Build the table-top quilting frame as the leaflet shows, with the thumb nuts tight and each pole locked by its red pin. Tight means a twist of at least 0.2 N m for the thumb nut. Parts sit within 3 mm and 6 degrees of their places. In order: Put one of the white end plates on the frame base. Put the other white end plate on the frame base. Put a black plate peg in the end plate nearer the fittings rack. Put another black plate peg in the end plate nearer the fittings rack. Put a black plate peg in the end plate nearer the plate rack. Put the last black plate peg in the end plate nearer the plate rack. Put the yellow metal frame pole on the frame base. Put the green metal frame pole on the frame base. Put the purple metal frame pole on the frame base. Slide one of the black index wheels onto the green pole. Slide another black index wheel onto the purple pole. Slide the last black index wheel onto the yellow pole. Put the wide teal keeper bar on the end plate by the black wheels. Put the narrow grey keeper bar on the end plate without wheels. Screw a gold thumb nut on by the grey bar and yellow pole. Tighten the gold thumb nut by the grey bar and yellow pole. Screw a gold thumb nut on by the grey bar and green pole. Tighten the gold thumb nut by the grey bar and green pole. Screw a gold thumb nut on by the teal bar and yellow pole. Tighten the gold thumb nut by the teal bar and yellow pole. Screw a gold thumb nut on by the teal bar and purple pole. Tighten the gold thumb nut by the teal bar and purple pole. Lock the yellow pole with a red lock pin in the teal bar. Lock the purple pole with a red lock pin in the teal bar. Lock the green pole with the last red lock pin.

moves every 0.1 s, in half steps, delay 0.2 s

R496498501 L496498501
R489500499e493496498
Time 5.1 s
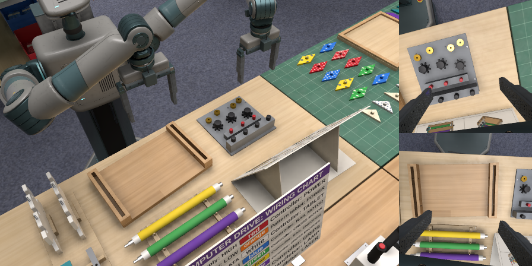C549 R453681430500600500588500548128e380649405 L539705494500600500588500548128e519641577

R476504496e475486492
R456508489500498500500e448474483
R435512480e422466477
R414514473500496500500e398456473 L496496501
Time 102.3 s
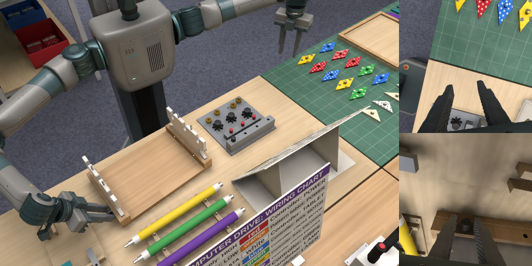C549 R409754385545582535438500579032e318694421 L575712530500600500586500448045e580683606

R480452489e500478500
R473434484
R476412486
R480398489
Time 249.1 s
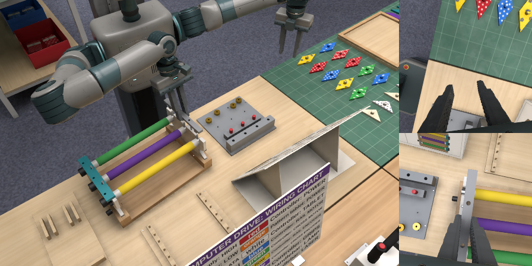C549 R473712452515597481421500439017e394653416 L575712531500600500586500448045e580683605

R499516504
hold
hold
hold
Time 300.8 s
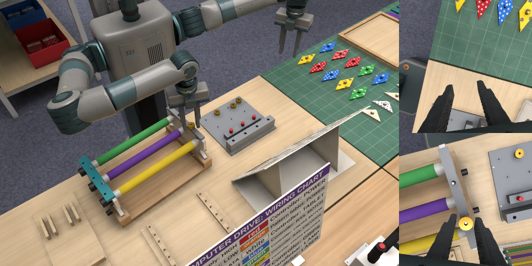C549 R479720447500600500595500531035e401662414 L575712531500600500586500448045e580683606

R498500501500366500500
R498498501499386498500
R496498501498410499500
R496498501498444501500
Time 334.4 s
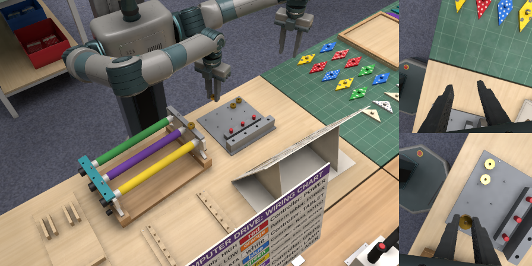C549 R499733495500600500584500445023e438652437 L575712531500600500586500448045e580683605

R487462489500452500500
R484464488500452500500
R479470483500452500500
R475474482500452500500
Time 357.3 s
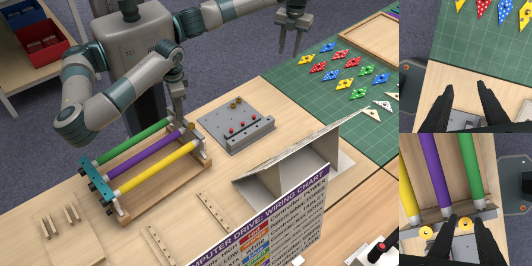C549 R467720462500600500473500596034e402672411 L575712531500600500586500448045e580683605

hold
hold
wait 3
R498498501500522500500
R498500501500548500500e494482502
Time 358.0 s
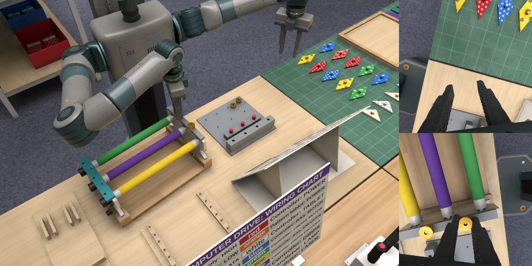C549 R467720462500600500473500596023e402672411 L575712531500600500586500448045e580683605

R499500502500582500500
R499500502500608500500
R499500502500626500500e487458507
R499498502500634500500
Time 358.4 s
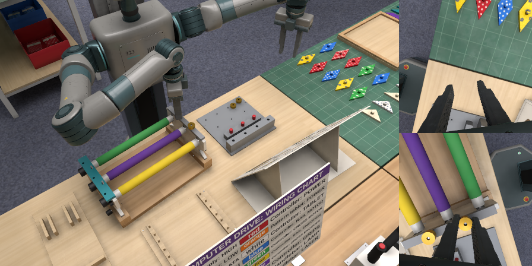C549 R467720462500600500495500600023e401670412 L575712531500600500586500448045e580683606

R499498502500636500500
R499498502500636500500e487456512
R499500502502636499500
R498500501501636498500
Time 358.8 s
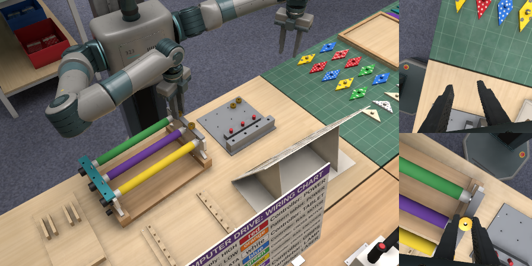C549 R467720462500600500563500577023e399662413 L575712531500600500586500448045e580683606

R498500501501638498500e486454516
R498500501500638500500
R498500501500636500500
R498500501500636500500e491452521
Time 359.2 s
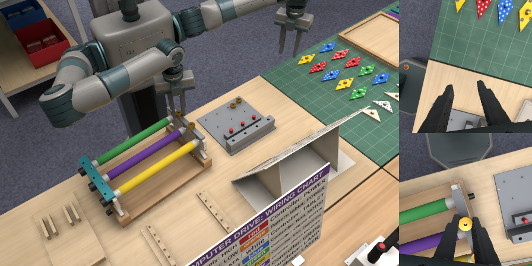C549 R468720462500600500600500510023e397655416 L575712531500600500586500448045e580683606

R498500501500636500500
R498500501502636499500
R498500501500636500500e492448527
R498498501500636500500
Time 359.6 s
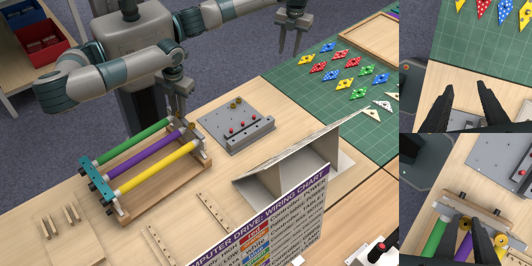C549 R468720462500600500577500437023e395646419 L575712531500600500586500448045e580683606

R498498501500638500500
R498498499500638500500e495446536
R498498499500636500500
R498498499500636500500
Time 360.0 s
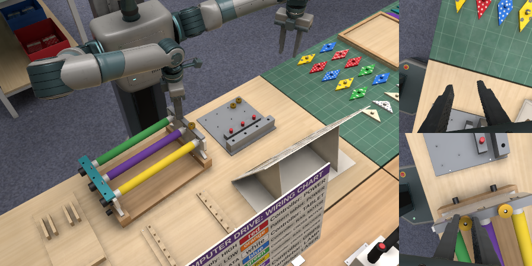C549 R468720462500600500510500400023e393637424 L575712531500600500586500448045e580683606

R498498499500636500500e499442546
R498498499500636500500
R496498499500636500500
R496498501500636500500e507438560
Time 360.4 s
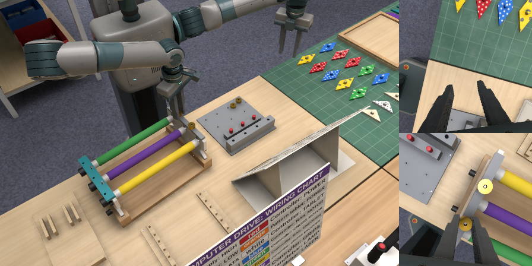C549 R468720462500600500437500423023e392628431 L575712531500600500586500448045e580683605

R496498501500636500500
R496498501500634500500
R496498501500616500500
R496498501500590500500
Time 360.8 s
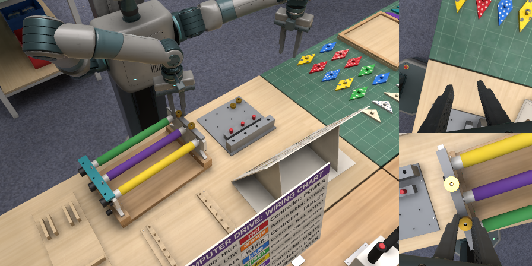C549 R468720462500600500400500490023e392618440 L575712531500600500586500448045e580683605

R496498501501556502500
hold
hold
hold
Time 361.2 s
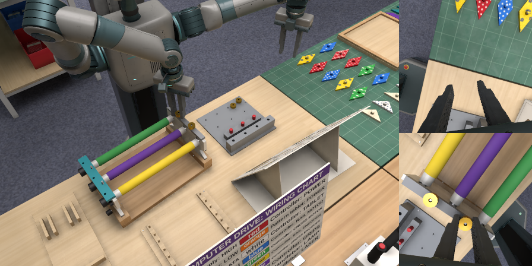C549 R468720462501600500411501545023e394611449 L575712531500600500586500448045e580683605

R496498499500500500500
hold
hold
hold
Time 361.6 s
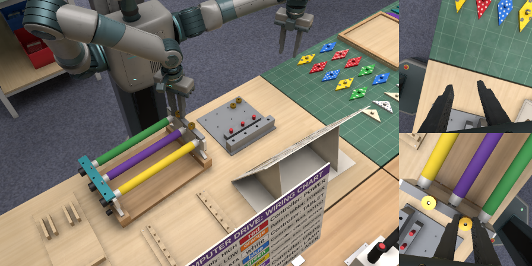C549 R468720462500600500413500549023e394610449 L575712531500600500586500448045e580683605

R498498501498500501515
R498498501498500501511
hold
hold
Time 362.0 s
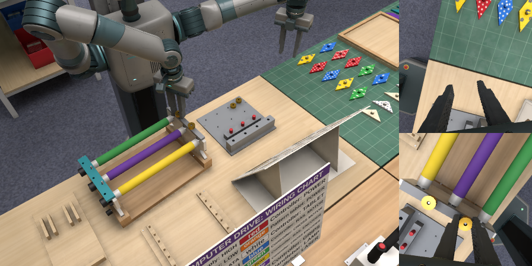C549 R467720462501600500413500549028e394610449 L575712531500600500586500448045e580683605

hold
hold
R496498501500478500500
R497498503500452500500
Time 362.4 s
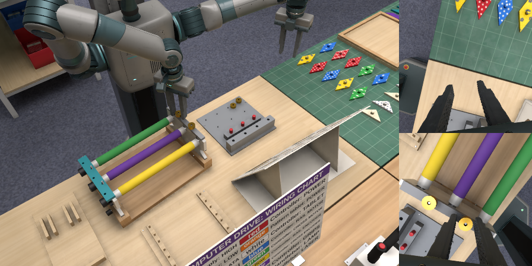C549 R468720462500600500413501549034e394610450 L575712531500600500586500448045e580683605

R497500503500418500500
R496500501500392500500
R496500501500374500500
R498498501500366500500e496562435
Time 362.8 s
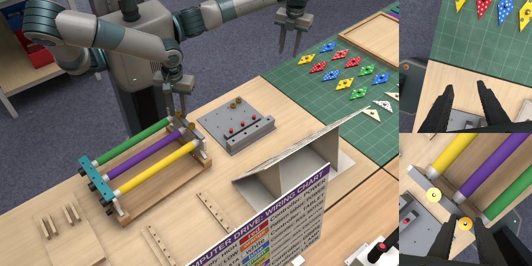C549 R467720462500600500402500521034e393613446 L575712531500600500586500448045e580683605

R498498501500364500500
R498498501500364500500
R498500501500364500500e503562448
R499500502500364500500
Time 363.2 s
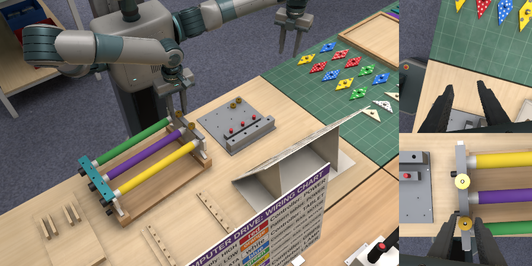C549 R467720462500600500415500447034e392622435 L575712531500600500586500448045e580683605

R498500501500364500500
R496500501500364500500e506560459
R496500501500364500500
R499498502500364500500
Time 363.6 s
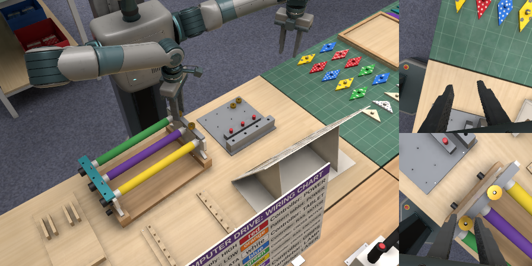C549 R468720462500600500477500403034e392632427 L575712531500600500586500448045e580683606

R499498502500364500500e510556468
R498498501500364500500
R498498501500364500500
R496498501500364500500e512552476
